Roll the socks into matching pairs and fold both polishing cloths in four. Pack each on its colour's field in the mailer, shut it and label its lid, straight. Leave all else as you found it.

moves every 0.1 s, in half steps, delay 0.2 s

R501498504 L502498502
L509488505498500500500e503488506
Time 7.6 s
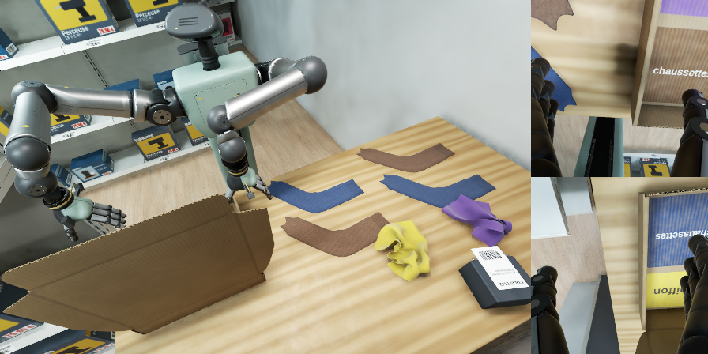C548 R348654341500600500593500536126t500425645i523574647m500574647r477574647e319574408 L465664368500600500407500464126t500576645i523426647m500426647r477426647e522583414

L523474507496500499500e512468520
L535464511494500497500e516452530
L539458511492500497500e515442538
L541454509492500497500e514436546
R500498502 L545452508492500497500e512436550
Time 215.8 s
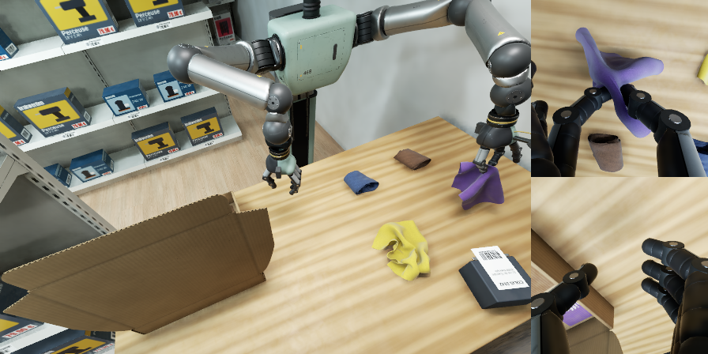C548 R497657375500600501599500485045t500468645i523531647m500531647r477530647e437566415 L651648376514597478408504461000t500508646i523416642m500491648r477416642e645567465

L451428522503496504500e477456505
L444430525503496506500e469446504
L442436527505496507500e467448508
L444442529505496505500t500491496m500514494e469454508
L442452527503496504500i500501501m500513494r500501500e471458508
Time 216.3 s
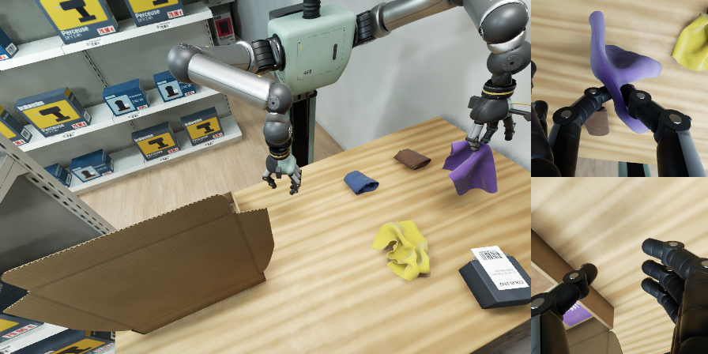C548 R497657375500600501599500485045t500468645i523531647m500531647r477530647e437566415 L639632381510598481409502458000t500508646i523416642m500491648r477416642e641556468

L442462525501496506500e474462511
L440470524499496508500r500499500e482468514
L436474524497496510500
L436478526497496510500m500513495
L436482524497498510500i500499499
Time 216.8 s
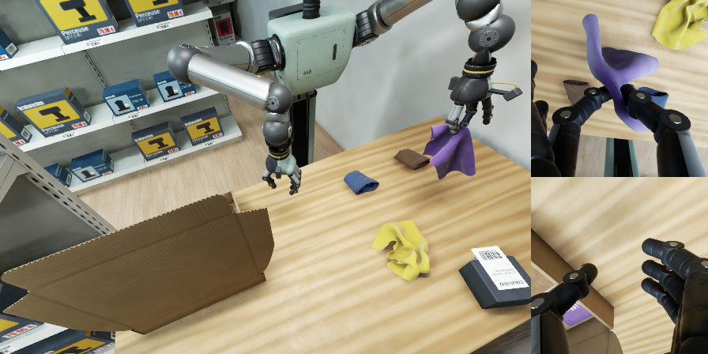C548 R497657375500600501599500485045t500468645i523531647m500531647r477530647e438566415 L620620388505598482411496454000t500508646i523416642m500491648r477415642e636543474

L438486524495498509500
L440486524495498509500r500500499
L440488524497498508500
L443490523497498508500
L445494519497498508500
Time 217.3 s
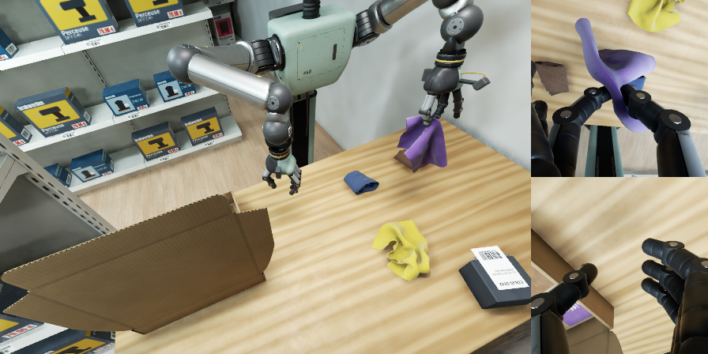C548 R497657375500600501599500485045t500468645i523531647m500531647r477530647e438566415 L603616394498598478413488452000t500508646i523416642m500491648r477416642e638542477

L454496516497498506500
L472498511497498504500r500500501
hold
hold
hold
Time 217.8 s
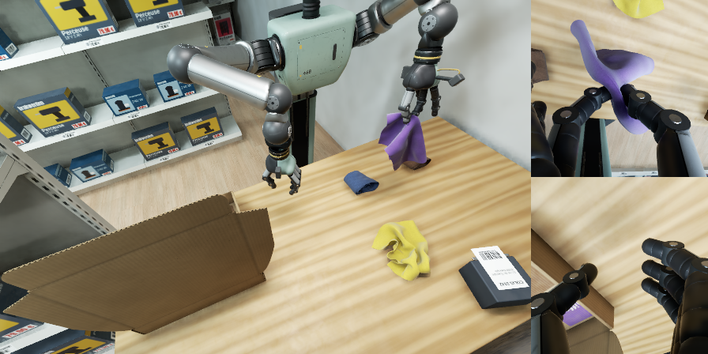C548 R497657375500600501599500485045t500468645i523531647m500531647r477530647e438566415 L593616397494597476414483451000t500508646i523416642m500491648r477415642e638542477

hold
Lr500500499
Lr500499499
Lr500500499
Rt500498501i500504501m500502501r500504501
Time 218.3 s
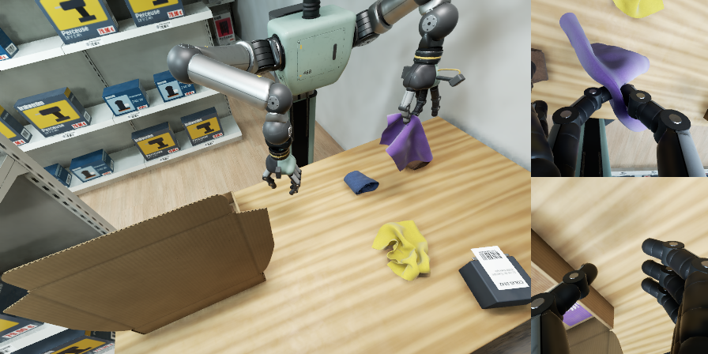C548 R497657375500600501599500485045t500468645i523531647m500531647r477530647e438566415 L593616397494597476414483451000t500508646i523416642m500491648r477416642e638542477

Rt500487504i500517502m500512503r500517502
Rt500475504i500545498m500528503r500545498
Rt500465501i500559488m500537500r500560488
Rt500468498i500554481m500532497r500554481
Rt500478496i500526488
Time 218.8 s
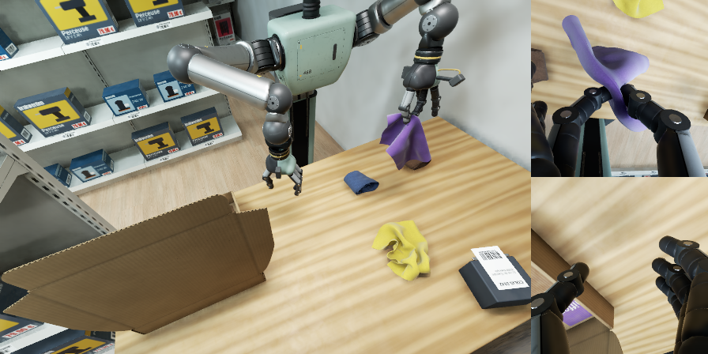C548 R497657375500600501599500485077t500454649i523558649m500548650r477557649e438566415 L593616397494597476414483451000t500508646i523416642m500491648r477416641e638542477

Rt500485496i500513491r500515489
Rt500492497i500507494
Rt500496498
R502498502498498500500m500499500
R506498503496492497500t500504501i500501500m500494502r500499501
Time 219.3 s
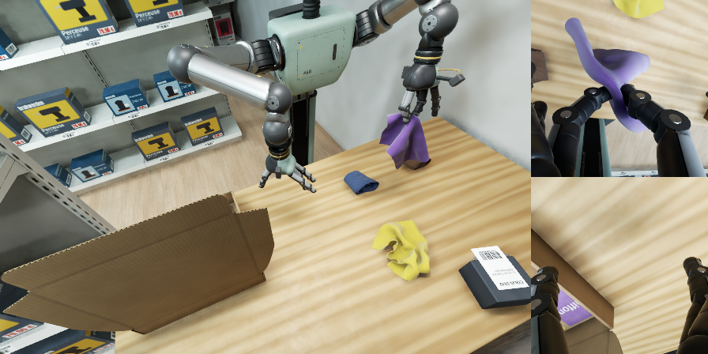C548 R497657375500600501599500485126t500425645i523601631m500573647r477602630e438566415 L593616397494597476414483451000t500508646i523416642m500491648r477416641e638542477

R511496506495488493500t500501500i500501499m500499500r500501500
R511494506493484491500t500502501i500500501m500498501
R512494504493484491500t500505502i500496503m500493502r500497503
R514496504493482491500t500502499i500501500m500499499r500499500
R514496502493480491500t500501500i500501500m500499500e491500507
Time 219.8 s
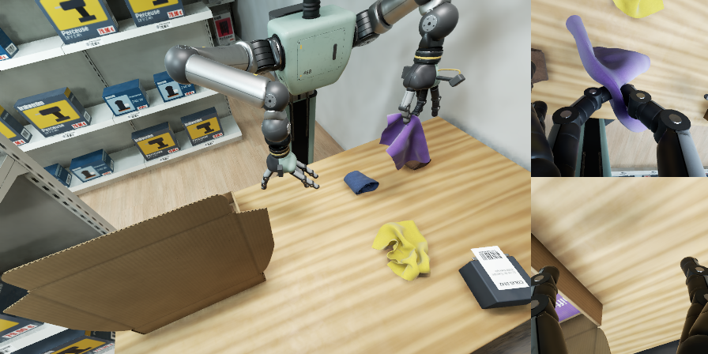C548 R499657375506600496600494496125t500427646i523602630m500569648r477602630e434567416 L593616397494597476414483451000t500508646i523416642m500491648r477416641e638542477

R516494502493480491500t500504501i500498502m500495501r500499500
R516494504491480491500t500500499i500501500m500501499r500503497
R515494506491478491500t500503499m500499498r500505496
R517494506491478489500
R518494502491478489500t500503499m500499499
